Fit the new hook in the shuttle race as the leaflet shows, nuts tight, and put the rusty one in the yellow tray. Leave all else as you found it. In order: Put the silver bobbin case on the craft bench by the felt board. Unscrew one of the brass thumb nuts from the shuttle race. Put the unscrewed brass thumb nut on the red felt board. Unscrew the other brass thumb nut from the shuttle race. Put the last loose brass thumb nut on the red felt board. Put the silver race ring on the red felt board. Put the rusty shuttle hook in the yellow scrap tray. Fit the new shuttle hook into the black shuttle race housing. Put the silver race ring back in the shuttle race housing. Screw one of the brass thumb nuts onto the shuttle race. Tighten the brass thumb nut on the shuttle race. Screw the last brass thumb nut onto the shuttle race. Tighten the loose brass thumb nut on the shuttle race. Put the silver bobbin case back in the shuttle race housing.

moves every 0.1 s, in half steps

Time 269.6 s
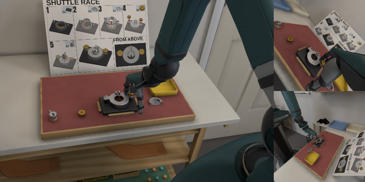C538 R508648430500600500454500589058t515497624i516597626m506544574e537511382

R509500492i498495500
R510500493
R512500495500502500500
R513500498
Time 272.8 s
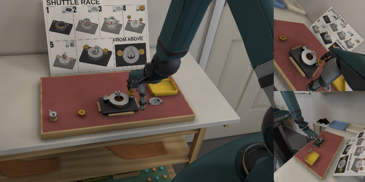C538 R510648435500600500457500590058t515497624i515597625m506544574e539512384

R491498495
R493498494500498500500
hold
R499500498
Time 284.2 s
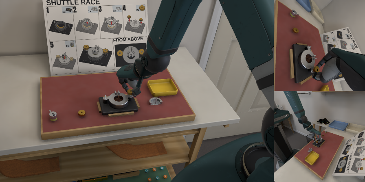C538 R505647442519595523424500565010t515528624i515561626m507545562e536514384

hold
hold
R502492501
R502486501
R501484498
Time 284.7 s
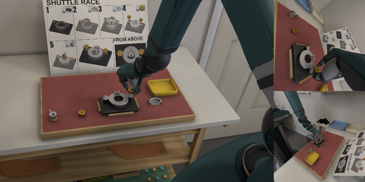C538 R505645443519595523424500565010t515528624i515561626m507545562e536513383

R501486498
R500488500
R499492502
R499498510
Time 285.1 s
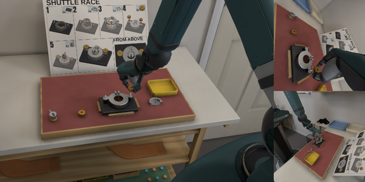C538 R505643443519595523424500565010t515528624i515561626m507545562e537512382

R496500522
R493500540500502500500
R491500552500504500500
R491502560500504500500
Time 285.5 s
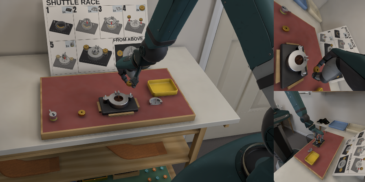C538 R504643450520595522425500566010t515528624i515561626m507545562e537514384

R490502557500504500500
R489502551
R492502541
R496508528
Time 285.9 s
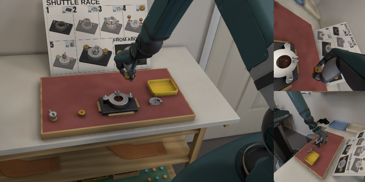C538 R502644460520595522426500567010t515528624i515561626m507545562e536519388

R497514518502502501500
R498522514
R496528513
R497532512
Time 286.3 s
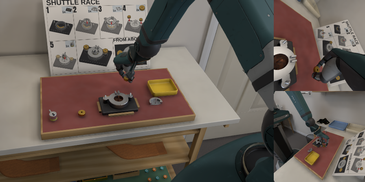C538 R501649464520595522427500568010t515528624i515561626m507545562e535523391

R498532508
R501528504
R499524504
R499518502
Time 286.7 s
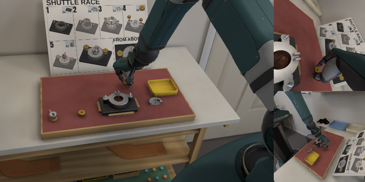C538 R501654465520595522427500568010t515528624i515561626m507545562e534528393

R500514500
R501510498
R501508498
R500506500
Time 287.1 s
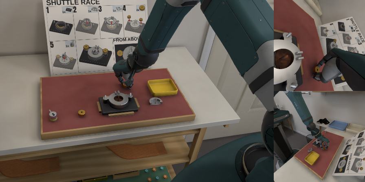C538 R501656465520595522427500568010t515528624i515561626m507545562e534530394

R500504500
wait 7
Rt501506498i501493498
Rt500501500i500499500
Rt500498500i500502500
Rt500496500i500504500
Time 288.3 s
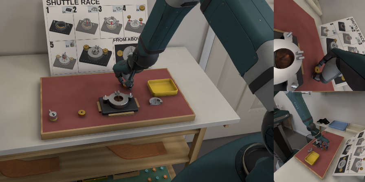C538 R501657465520595522427500568012t515526624i515562626m507545562e534530394

Rt500492500i500512500m500500502
Rt500492500i500513499m500499505
Rt500497500i500509499m500497506
Ri500503500m500498508
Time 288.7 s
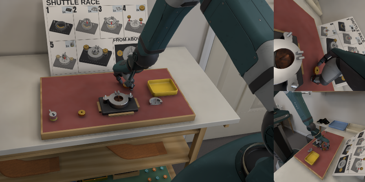C538 R501657465520595522427500568025t515519624i515573625m507545566e534530394

Ri500499500m500500506
Rt500501500m500501505
Ri500498500
hold
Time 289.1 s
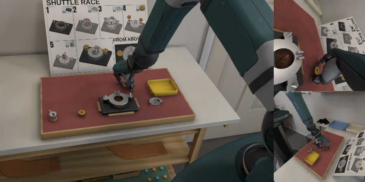C538 R501657465520595522427500568023t515521624i515573625m507544573e534530394

hold
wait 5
R500480500t500490500i500510500
R500460500t500479500i500521500
R500450500
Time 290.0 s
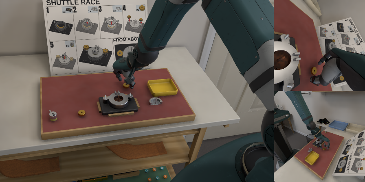C538 R501654465520595523427499568029t515517625i515577626m507544574e535528393

R500454500
R500462500
R501472498
R501482496498504501500
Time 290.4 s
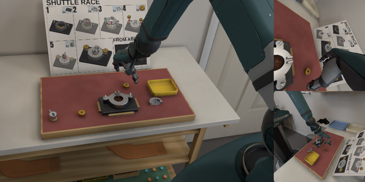C538 R501645465520595523427499568054t515500624i515593625m507544574e536522390

R500490492496506505500
R499492483497510510500
R495492474496514513500
R495494465494520519500
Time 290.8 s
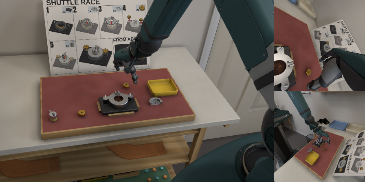C538 R501643462517597520430497572054t515500624i515593625m507544574e536519388

R494496463491524522500
R493496458491526524500
R493496454491526524500
R493494452492526527500
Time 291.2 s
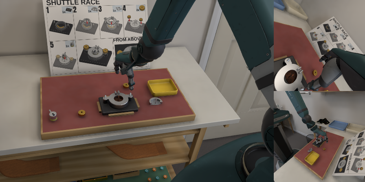C538 R499642453502599512447491584054t515500624i515593625m507544574e536516385

R496496451490526526500
R494498455491524524500
R493498458491522524500
R494500463492520521500
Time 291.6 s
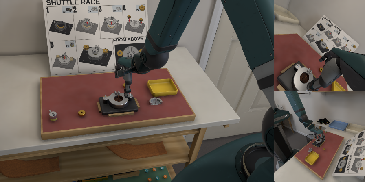C538 R497641443485599507464488593054t515500624i515593625m507544574e536513382

R497500468493516517500
R497500476494512513500
R498500485495508509500
R498506493
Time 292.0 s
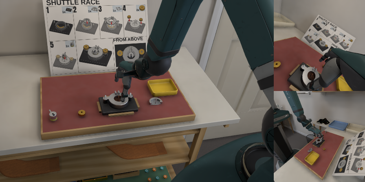C538 R496641438476597505474489596054t515500624i515593625m507544574e535512381

R499514498
R500522500
R500524500
R502518501
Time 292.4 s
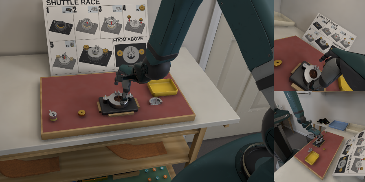C538 R496645438476597504474490596054t515500624i515593625m507544574e534515383

hold
hold
hold
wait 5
R500506500
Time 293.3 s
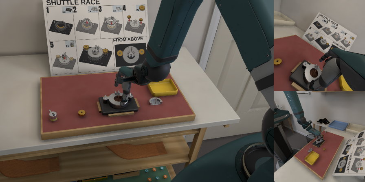C538 R496646438476597504474489596054t515500624i515593625m507544574e534515384

R500510500
R498514499
R498514499
R500514500
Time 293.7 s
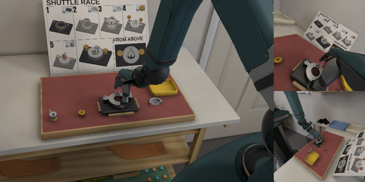C538 R496649438476597504474490596054t515500624i515593625m507544574e533517385

R500512500
hold
R500502500
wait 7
Rt500505500i500495500
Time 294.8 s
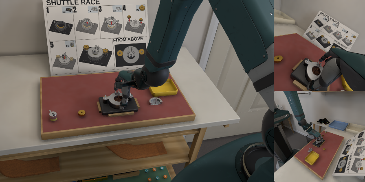C538 R496650438476597504474490596054t515500624i515593625m507544574e532519386

hold
Rt500505500i500495500
Rt500505500i500495500
Rt500505500i500495500
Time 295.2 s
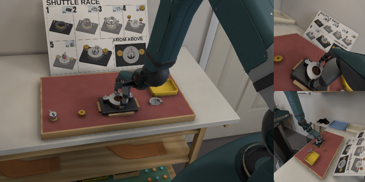C538 R496650438476597504474490596045t515505624i515586625m507544574e532519386

Rt500505500i500495500
Rt500499500i500495500
Rt500501500i500499500
Rt500506500i500495500
Rt500513500i500491500m500500497
Rt501516499i501488499
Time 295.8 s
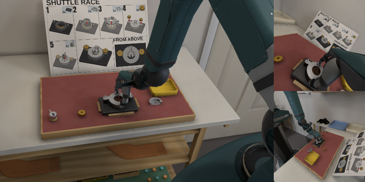C538 R496650438476597504474489596042t515507624i515583625m507544573e532519386

Ri501488499m500500497
Rt501515499i501487499m500500497
Rm500500497
Rm500500497
Rm500500497
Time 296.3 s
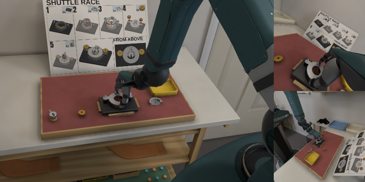C538 R496650438476597504474489596041t515508624i515582625m507544567e532519386

hold
Rm500500497
hold
hold
Rm500501498
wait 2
R500498500
hold
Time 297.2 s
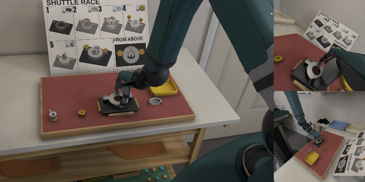C538 R496650438476597504474489596041t515508624i515582626m507545563e532519386

R500496500
R500496500
R500494500
R500494500
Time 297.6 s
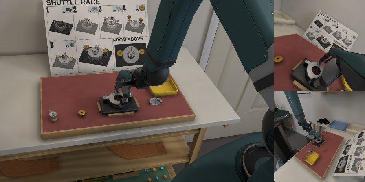C538 R496649438476597504474489596041t515508624i515582626m507545563e533518385

R500494500
R500494500
R500492500
R500492500
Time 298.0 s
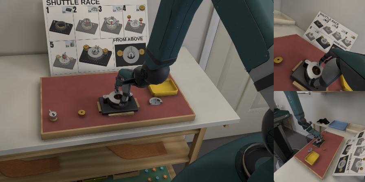C538 R496648438476597504474490596041t515508624i515582626m507545563e533517385

R500490500
R500490500
R500488500
R501488498
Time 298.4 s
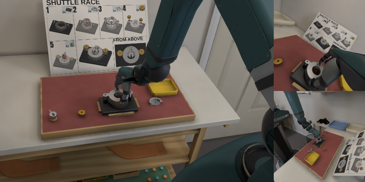C538 R496646438476597504474489596041t515508624i515582626m507545563e534515384

R501488498
R500490500
hold
hold
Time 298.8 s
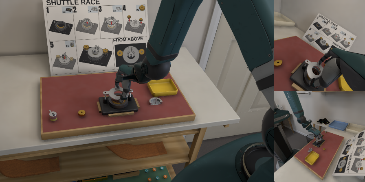C538 R496644437476597504474489596041t515508624i515582626m507545563e534514383

hold
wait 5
R515494498500502500500
R532490499500506500500
R542490500500508500500
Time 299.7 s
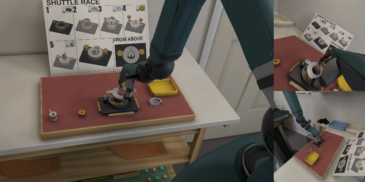C538 R500643437476597505477490597041t515508624i515582626m507545563e536513382

R544494498500508500500
R546496499500508500500
R552498499500510500500
R559500496500512500500
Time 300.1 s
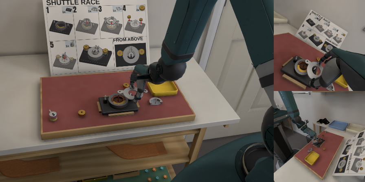C538 R509642437476597506483489598041t515508624i515582626m507545563e540511383

R568502497500514500500
R576506495500516500500
R585508495500518500500
R590512493500520500500
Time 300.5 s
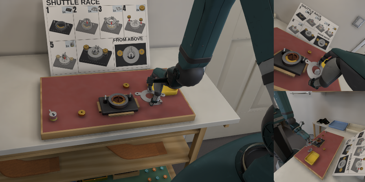C538 R525644436477597509495489599041t515508624i515582626m507545563e547510385

R592514493500520500500
R583514495501518498500
R574516496501516498500
R559516496500514500500
